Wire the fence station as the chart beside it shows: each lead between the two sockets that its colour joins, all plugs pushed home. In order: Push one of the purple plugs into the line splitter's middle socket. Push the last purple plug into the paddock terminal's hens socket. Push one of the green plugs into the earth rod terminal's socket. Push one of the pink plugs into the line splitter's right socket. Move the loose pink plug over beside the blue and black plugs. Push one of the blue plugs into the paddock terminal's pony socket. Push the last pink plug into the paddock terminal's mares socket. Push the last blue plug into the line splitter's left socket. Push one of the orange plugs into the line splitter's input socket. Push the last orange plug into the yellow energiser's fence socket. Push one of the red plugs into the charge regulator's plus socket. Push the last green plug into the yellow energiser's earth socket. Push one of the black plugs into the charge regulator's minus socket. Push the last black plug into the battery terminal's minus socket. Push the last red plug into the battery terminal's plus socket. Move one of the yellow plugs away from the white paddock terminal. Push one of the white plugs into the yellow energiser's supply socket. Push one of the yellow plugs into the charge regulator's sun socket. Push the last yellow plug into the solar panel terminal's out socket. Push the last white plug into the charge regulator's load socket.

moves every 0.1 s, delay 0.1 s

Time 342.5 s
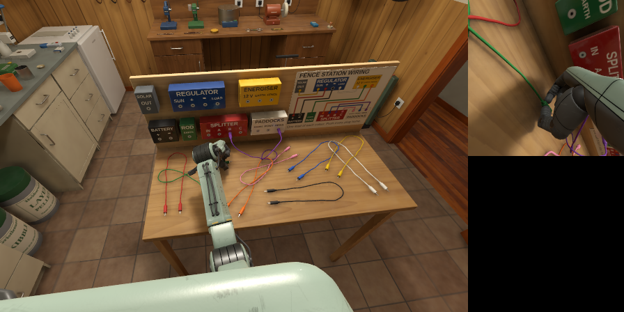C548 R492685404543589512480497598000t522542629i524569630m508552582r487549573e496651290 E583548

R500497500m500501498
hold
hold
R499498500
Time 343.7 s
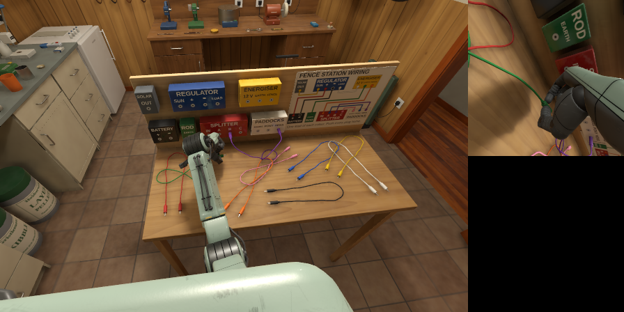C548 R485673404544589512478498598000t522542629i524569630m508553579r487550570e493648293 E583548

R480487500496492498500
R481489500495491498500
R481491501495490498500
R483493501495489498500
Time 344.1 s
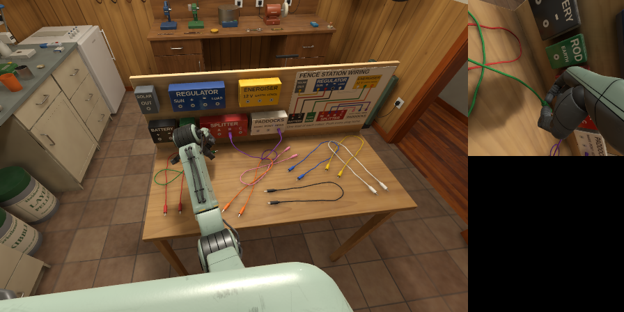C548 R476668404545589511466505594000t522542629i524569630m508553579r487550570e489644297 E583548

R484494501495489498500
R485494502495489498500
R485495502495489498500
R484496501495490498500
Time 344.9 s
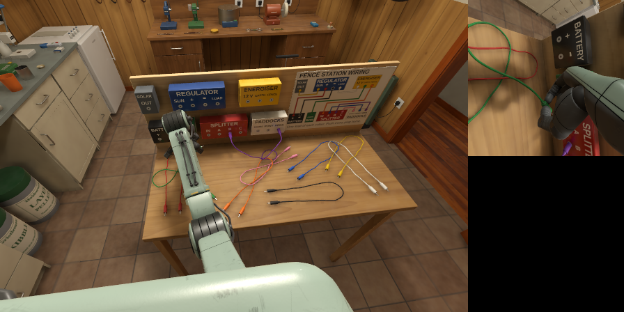C548 R463664405547587513439522576000t522542629i524569630m508553579r487550570e484635305 E583548

R489499501496492498500
R491499501497493499500
R493499500498495500500t501504499
R496500500498497500500
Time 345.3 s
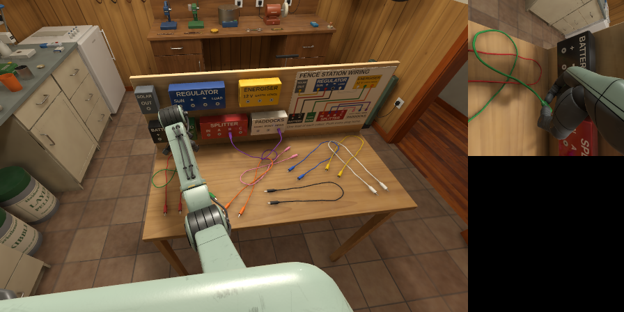C548 R459663406547587514431527567000t522542629i524569630m508553579r487551569e482631308 E583548

R498500500499498500500
R499499500r500500501
Ri501496498
hold
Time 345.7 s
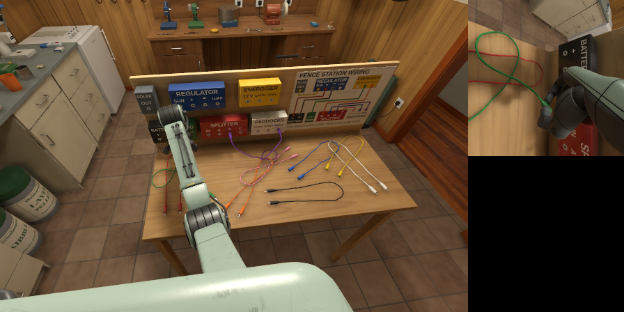C548 R458663406547587514429528565000t523542629i524569631m508553579r487551570e481630308 E583548

hold
R500500500500499500500
R500500499500497500500
R500500499500495500500
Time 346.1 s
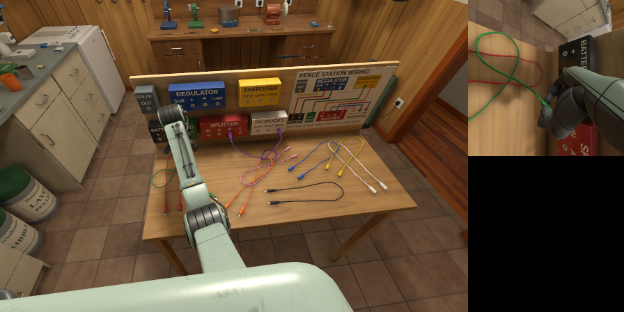C548 R458663406547587515428528564000t523542629i525569631m508553579r487551570e481630308 E583548

R500500499501493499500
R499500499501491499500
R499500499500489500500
R499499499500487500500
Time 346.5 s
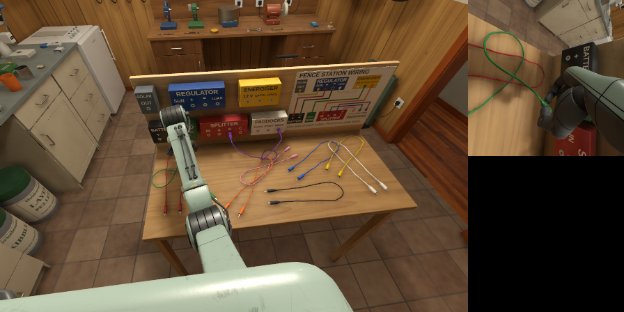C548 R457663406546586521421528555000t523542629i525569631m508553579r487551570e482632307 E583548

R500499499500487500500
R499500499500487500500r500500499
R499500499500487500500
R499500499501487500500t500504498
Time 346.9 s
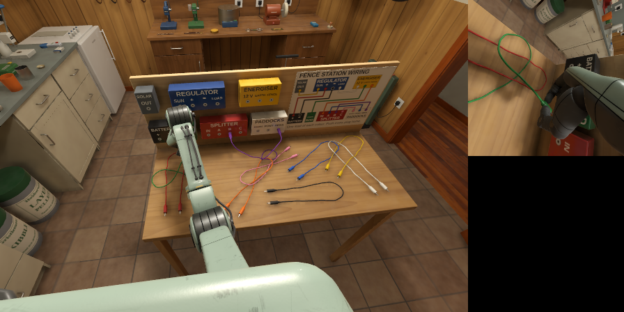C548 R457663406540586530412528538000t523542629i525569631m508553579r487551570e484633307 E583548

R500499500501488500500m500500499
R500499501500488500500
R499499501500487500500
R499500501500487500500
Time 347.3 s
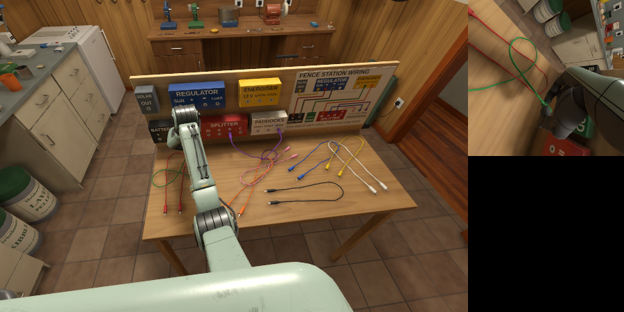C548 R457663407534586539406528520000t523542629i525569631m508553578r487551569e486633308 E583548

R500499502500487500500i501495498
R500499502501488500500t501505497m500501499r500500499
R499500503501488500500t501506497i501494497
R499500504500489500500m500501498r500501498
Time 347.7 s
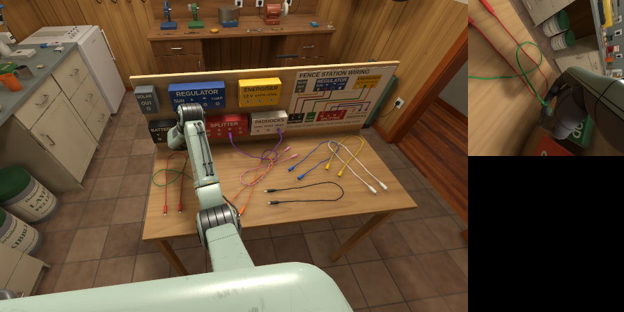C548 R456663409526585546404528502000t523542629i525569631m508554577r487551569e488632309 E583548

R499499506500490500500t500505498i500496498m500500499
R499500509500493500500i501495497
R499500512500497500500t501505498
R498500511500499500500t501503498i501497498m500500501r500499501
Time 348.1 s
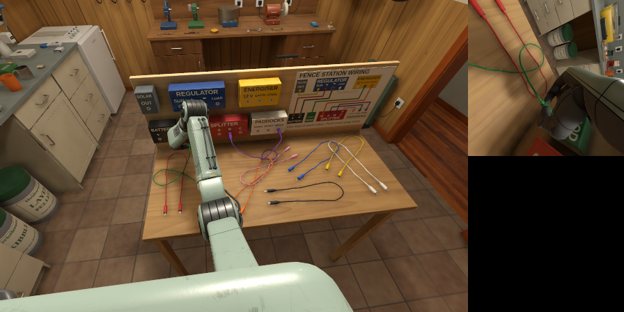C548 R455663413520585549405529490000t522542629i525569631m508554576r487552567e489629312 E583548

R498499509t501504498i500496498
R499499506
R500499504m500499501r500500501
R500500501i501497498
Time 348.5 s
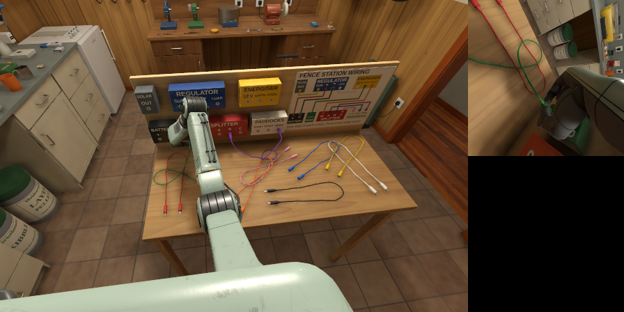C548 R455663417520585549405529489001t523542629i524569631m508554577r487551568e489624315 E583548

Rm500499501r500500501
hold
hold
R500500500
R500500501
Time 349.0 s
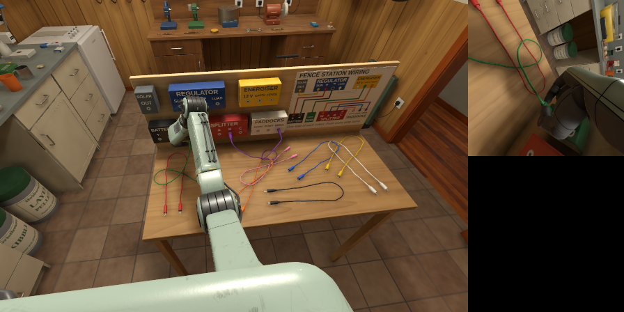C548 R455663417520585549405529489000t523542629i525569630m508553578r487551569e489624316 E583548

R500499502
R500499503
hold
R499499502
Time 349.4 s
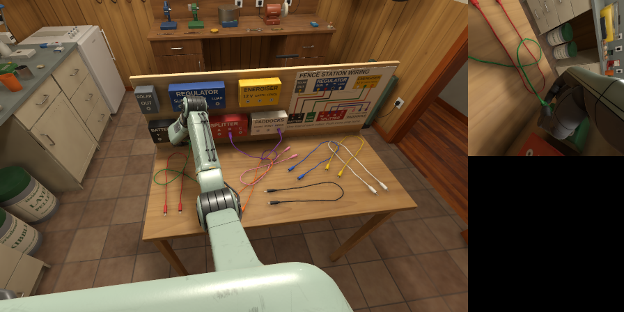C548 R455663418520585549405529489000t523542629i525569630m508553578r487551569e489623316 E583548

R499499502
R499498502
R499498502
R500499502i500496499r500500501
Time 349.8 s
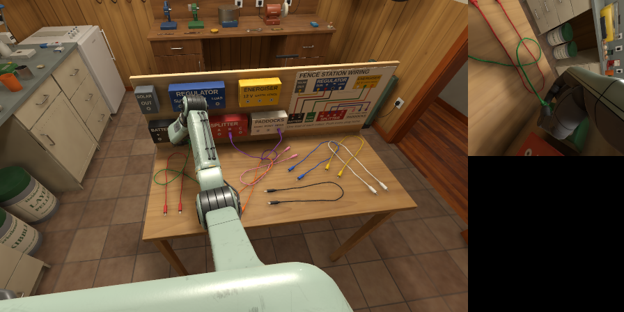C548 R455662418520585549405529489000t523542629i525569630m508553578r487551569e489622317 E583548

R500500502i500495498m500501500r499500500
Rt500505498m500501499r500500499
Rt500506497i501494497
Rt500506497m500500498r500501498
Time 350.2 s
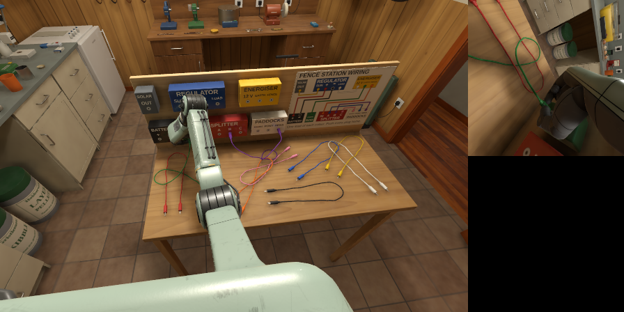C548 R454662419520585549405529489000t523543629i525567630m508554578r486551569e488622317 E583548

Rt500503499
Rt499499501i500501501m500500501r500500501
Rt499500501i500500501m500500502
Rt499497501i499503501m500499505r500499502
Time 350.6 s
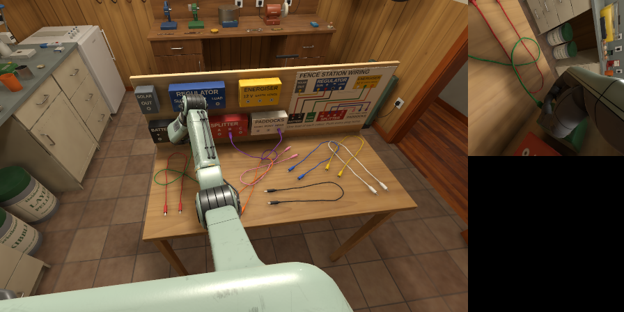C548 R454662419520585549405529489000t523547627i525564628m508554576r486552568e488622317 E583548

Rt500492501i499509501m500500507r501497505
Rt500489502i498513501m500499505r500498509
Rt500491502m500497506r500499506
Rt500495501i499505501m500500506r500500504
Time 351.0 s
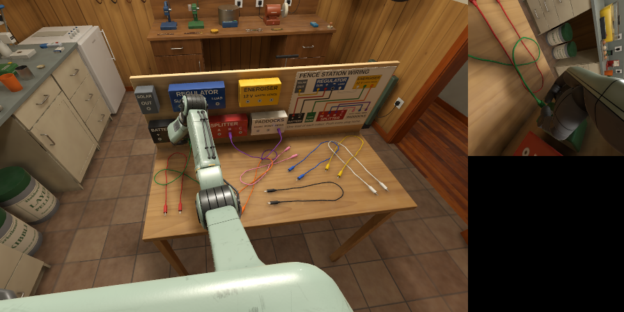C548 R454662419520585549405529489004t523539628i524573630m508553583r487549574e489622317 E583548

Rt500498500r500500505
Rr500500505
Rr500500506
hold
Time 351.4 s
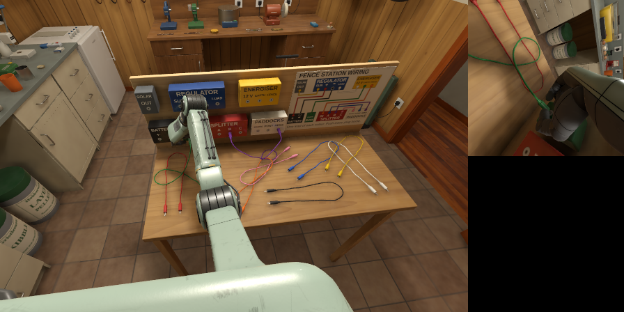C548 R454662419520585549405528489011t522535629i523578631m508553589r487548579e489622317 E583548

R499501501r500501503
hold
hold
R499503501503499501500
R499504501507499503500r500501501
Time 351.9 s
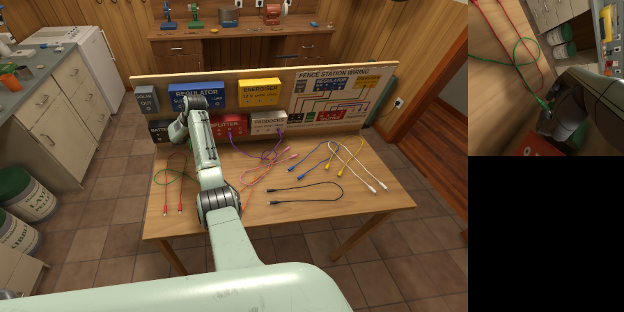C548 R455662419519585549405528489012t522534629i523578631m508553589r487548582e489622317 E583548

R499505500508499504500r500501500
R500505500509498504500
R501505499509498504500r500501499
R502504499509498505500r500500498
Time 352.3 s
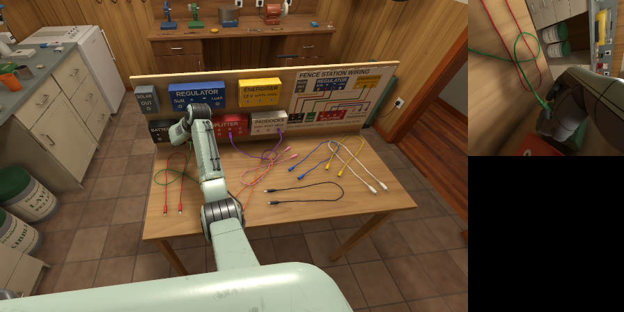C548 R454663420513579560403524490012t522534629i523578631m508553589r487549582e491631311 E583548

R501504499509498505500
R501504499509498504500
R500502499506499502500
R500501500
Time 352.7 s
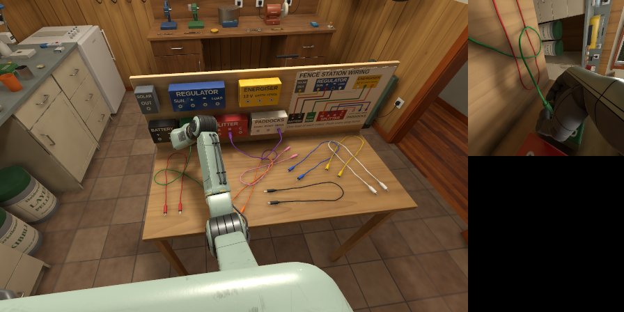C548 R454665420506571571402519490012t522534629i523578631m508553589r487549580e494639305 E583548

hold
hold
Rt500502500i500498500
Rt500505500i501495500
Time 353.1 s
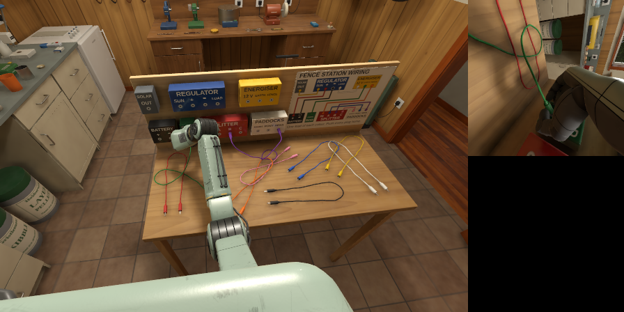C548 R454665420506569572402519490012t522534629i523578631m508553589r487549580e495639304 E583548

Ri501495500
Ri501495500
Rt500497500i501495500
Ri500495500
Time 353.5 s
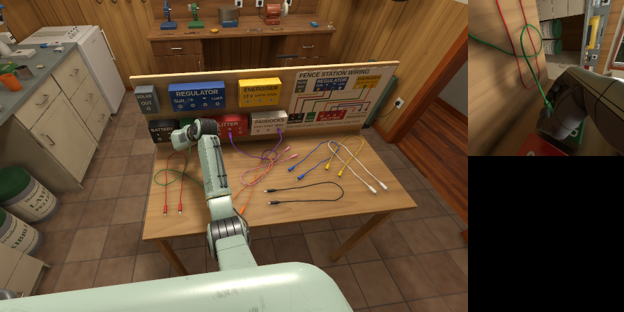C548 R454665420506569572402519490005t522539629i524573631m508553589r487549580e494639304 E583548

Ri500495500
Ri500495500
Ri501495500
Rt500503499i500498499r500500499
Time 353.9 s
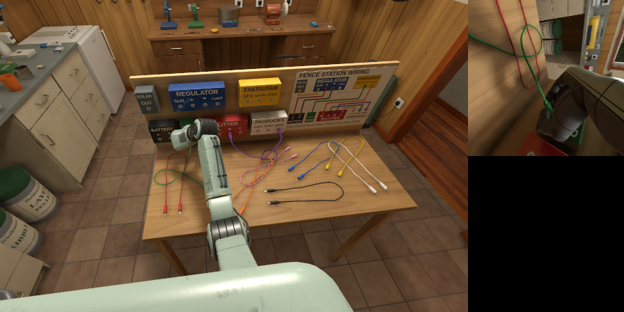C548 R454665420506569572402519490005t522535629i525566631m508553589r487549580e494639304 E583548

Rt500507497i501496497m500500497r500500497
Rt501508497i501496496m500500496r500500496
Rt501504499i501497498
Rt501505499i501495498m500500496r500500497
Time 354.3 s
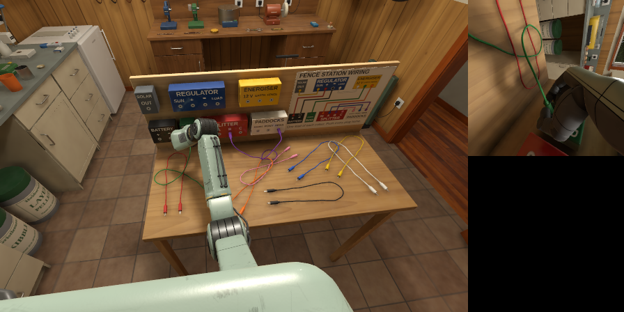C548 R454665420506569572402519490001t522539628i525564630m508553587r487549577e494639304 E583548

Rt500505499m500500496r500500497
Rm500500496r500500497
Rt500506498i501494497m500500496r500501497
Rm500500496r500501497
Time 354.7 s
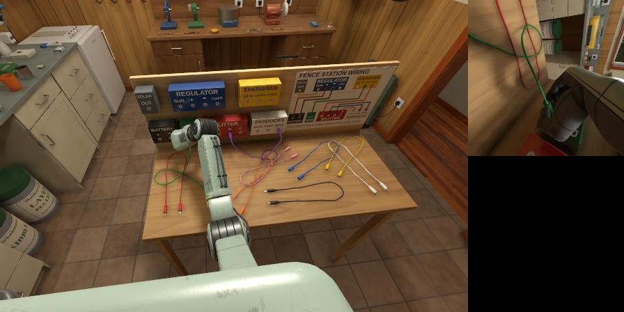C548 R454665420506569572402519490001t522539628i525564630m508553582r487549573e494639304 E583548

Rm500500497r500501497
Rm500501497r500501497
Rr500501497
Ri501494497r500501498
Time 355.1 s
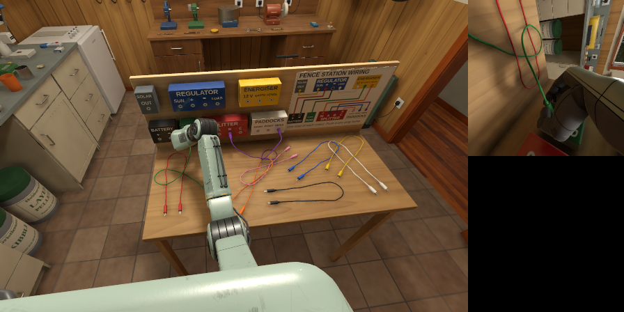C548 R454665420506569572402519490001t522539628i526564630m508553577r487550570e494639304 E583548

R500499500t501507498i501493497m500500499r500501499
R499498501
R499497501i501493496
R499497502
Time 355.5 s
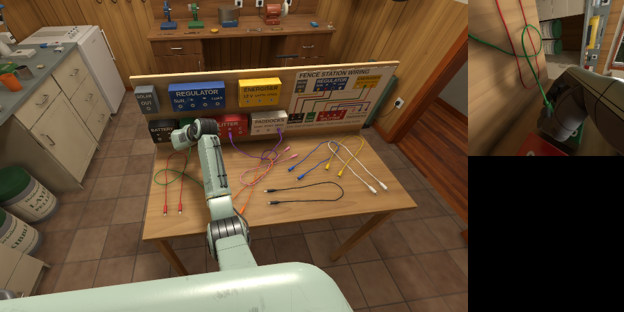C548 R454665421506569572402519490001t522539628i526564631m508554576r487551568e494639304 E583548

R499498503t501508497i501492495
R499498503
R499498503t501509497
R499499503
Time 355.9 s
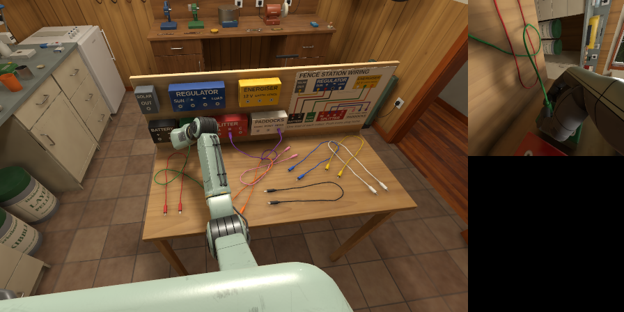C548 R454664421506569572402519490000t523539628i526563630m508554576r487551568e494638305 E583548

hold
hold
hold
Rt500504498i500496498
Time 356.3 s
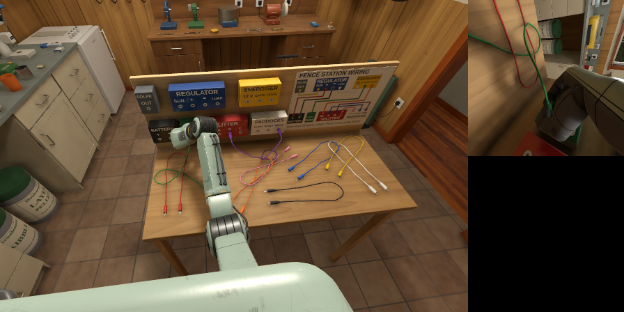C548 R453664422506569572402519490000t523539628i525563630m508554576r487551568e494638305 E583548

Rt500500499i500499500
Rt500499500i500501500
hold
Rt500499500i500501499
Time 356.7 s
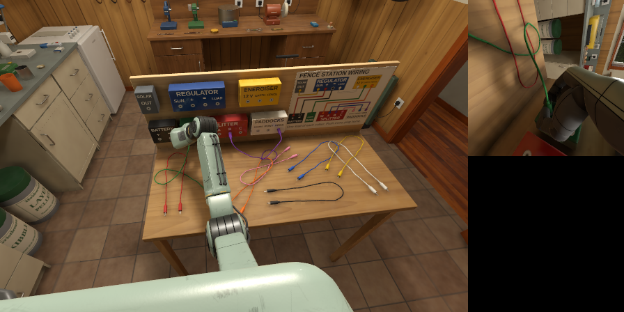C548 R453664422506569572402519490002t523538628i525565631m508554576r487551568e494638305 E583548

R500500501t500499500
Rt500494501i500505500m500500501r500500501
Rt500493501i499512500m500499506r500498505
Rt500496500m500498509r500499506
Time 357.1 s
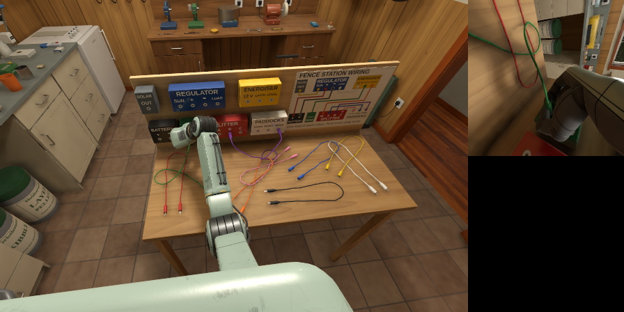C548 R453664422506569572402519490008t523534629i525568630m508554576r487551568e494638305 E583548

Rt500501499i499506500m500498509r500499506
Rt499503500m500500507r500499506
Rt499503500r500499505
Rt500503500m500501503r500499504
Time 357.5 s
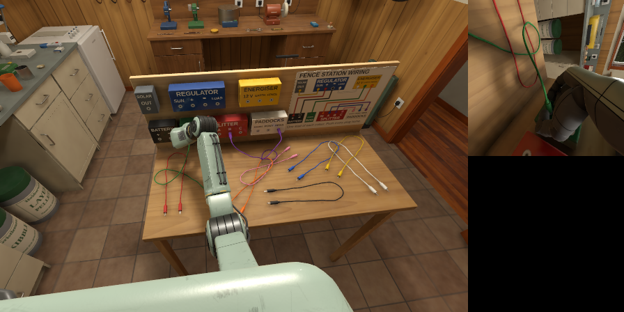C548 R453664422506569572402519490012t522533629i524577630m508552587r487549577e494638305 E583548

hold
Rt500502500
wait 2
R501498498500500501500
R501497497
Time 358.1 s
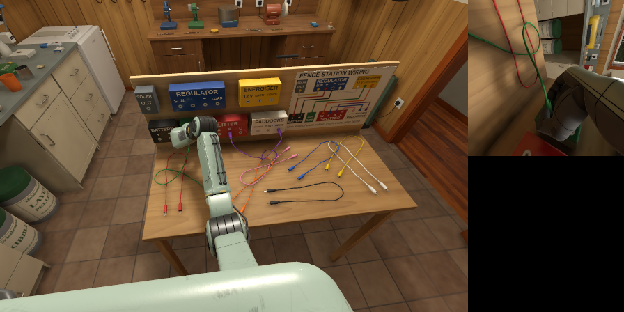C548 R453664422506569572402518490009t522536629i524577630m508553589r487548579e494638305 E583548

R501498497
R501498498501500500500
hold
R500499499
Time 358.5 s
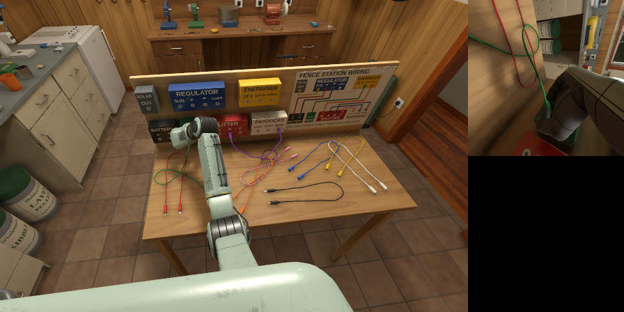C548 R454663421505569572402518490009t522536629i524577630m508553589r487548579e494639305 E583548

hold
hold
R500501500i500499501
R500502500t500504500i500496501
Ri500495500
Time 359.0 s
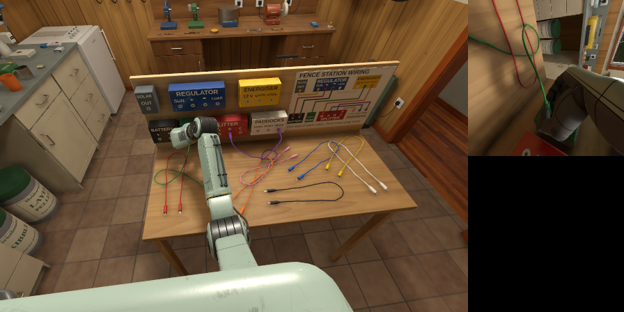C548 R454663421505569572402518490009t522537629i524576631m508553589r487548579e494639304 E583548

Ri500495500
Rt500502500i501495500
Ri501495500
Rt500496500i501495500
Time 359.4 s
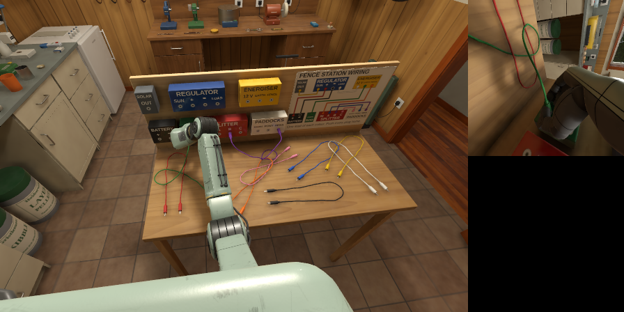C548 R454663421505569572402518490002t522540629i524570631m508553589r487548579e494639304 E583548

Rt500502498i500497498
Rt501509495i501493495m500500497r500500497
R500500500t502516492i502489492m500499496r500500496
R500500501t502515493i502488493
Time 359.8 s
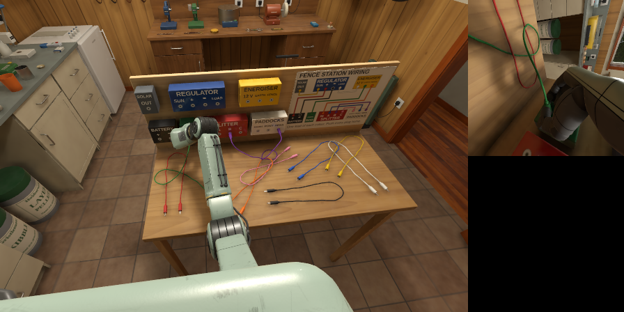C548 R454663421505569572402518490000t522541628i525567630m508553588r487549578e494639304 E583548

R500500502t502515494i503487493m500500496r500500497
R500499502m500500496r500500497
R499499503t502513494m500500496r500500497
R498500503t502514494i497487492m500500496r500501497
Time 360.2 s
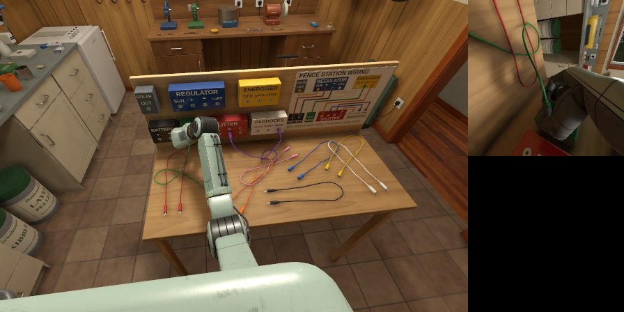C548 R454663422505569572402518490000t523543627i531566630m508552583r487549573e494639305 E583548

R498500504m500500496r500501497
R498500504m500500496r500501497
R498500505m500501497r500501497
R498500506
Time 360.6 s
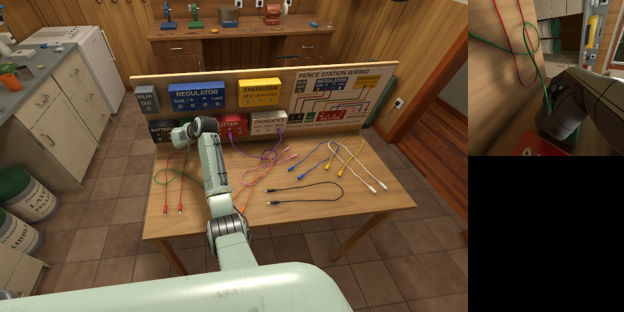C548 R454663422505569572402518490000t523543627i528567630m508552577r487550570e494638306 E583548

R499499506
R498499507t502513495m500501499r500501499
hold
hold
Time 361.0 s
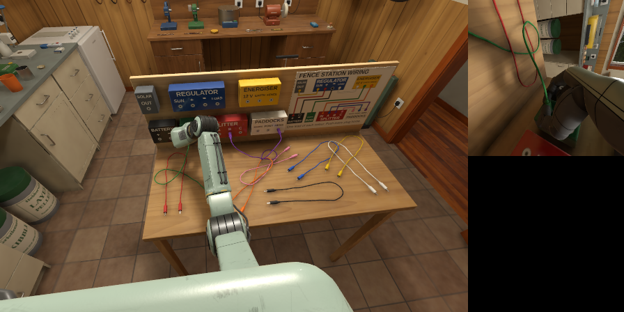C548 R453663423505569572402518490000t524543627i528566629m508554576r487551568e494638306 E583548

hold
hold
R499499506
hold
R499500506
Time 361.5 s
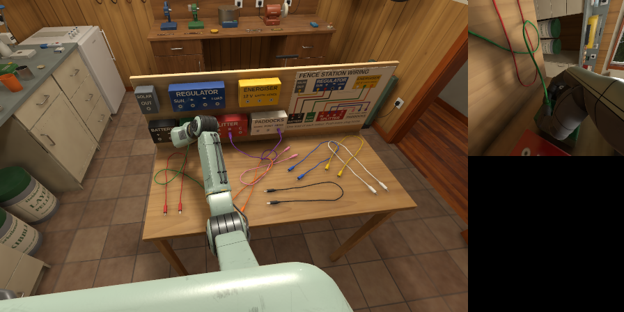C548 R453663424505569572402518490000t524543627i528566629m508554576r487551567e494637307 E583548

R499500506
R499500506
R499500507
hold
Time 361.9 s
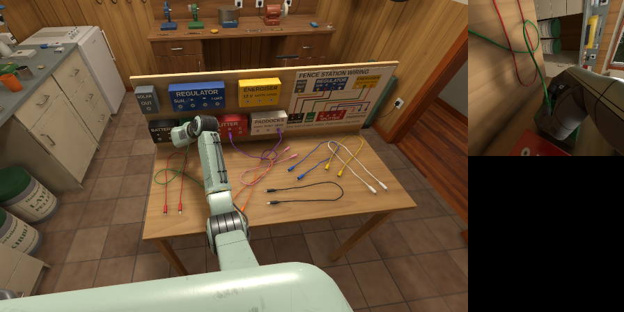C548 R453663424505569573402518490000t524543627i528566629m508554576r487551567e494637307 E583548

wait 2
R499500506
R499500504
R499500503
R499500502t503513495
R500500501
